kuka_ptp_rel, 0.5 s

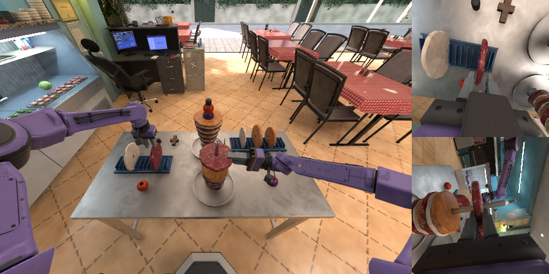R joints 105 63 47 111 44 -53 -30, 469 -97 266, 13 99 0, 0 0 100, 15. L joints 122 34 36 81 -38 -72 47, 602 282 195, 8 0 -100, 1 -100 0, 29. Torso joints 779. Base. Head 0 45. Camera 132 0 718, 71 0 -70, 0 -100 0

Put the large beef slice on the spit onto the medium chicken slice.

R: PTP_REL {A1 -8.53, A2 -3.69, A3 1.05, A4 -5.25, A5 3.24, A6 -3.40, A7 -6.03}
R: GRIP(8.8)
L: PTP_REL {A1 0.10, A2 0.04, A3 -0.03, A4 0.14, A5 -0.05, A6 0.03, A7 0.07}
